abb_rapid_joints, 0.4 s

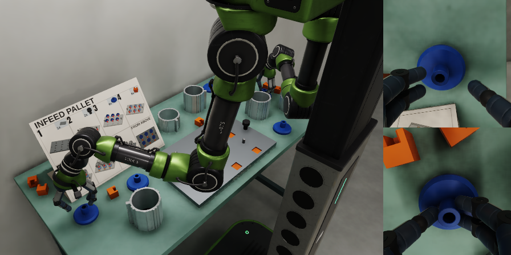R joints 49 -5 108 25 -71 140, 381 -497 37, 0 -1 -100, -98 18 0, 17, tips 0 -17 146, 12 17 147, -12 17 147. L joints 37 3 106 -22 -75 -146, 414 524 71, -1 0 -100, 31 95 0, 48, tips 0 33 145, 12 -32 147, -12 -32 147. Torso joints 674. Base. Camera -265 731 864, 53 -57 -62, -73 -68 0
T_ROB_R: MoveAbsJ [48.8,-4.7,107.9,25.0,-71.3,140.1], vmax, fine, tool0;
T_ROB_R: g_MoveTo 17.0;
T_ROB_R: Set_thumb [0.0,-17.2,145.7];
T_ROB_R: Set_index [11.5,17.1,146.8];
T_ROB_R: Set_middle [-11.5,16.5,146.8];
T_ROB_L: MoveAbsJ [37.2,2.6,105.9,-22.1,-75.3,-146.3], vmax, fine, tool0;
T_ROB_L: g_MoveTo 47.9;
T_ROB_L: Set_thumb [0.0,33.0,145.5];
T_ROB_L: Set_index [11.5,-32.1,146.9];
T_ROB_L: Set_middle [-11.5,-31.9,146.6];
Set_torso [673.6];
Set_base [0.0,0.0,0.0];

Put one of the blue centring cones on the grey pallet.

T_ROB_R: MoveAbsJ [45.9,-4.0,115.0,25.8,-79.9,140.5], vmax, fine, tool0;
T_ROB_R: g_MoveTo 0.0;
T_ROB_R: Set_thumb [0.0,-3.3,139.1];
T_ROB_R: Set_index [11.5,6.0,142.1];
T_ROB_R: Set_middle [-11.5,5.7,142.0];
T_ROB_L: Set_thumb [0.0,32.7,145.6];
T_ROB_L: Set_index [11.5,-31.6,146.9];
T_ROB_L: Set_middle [-11.5,-32.6,146.8];
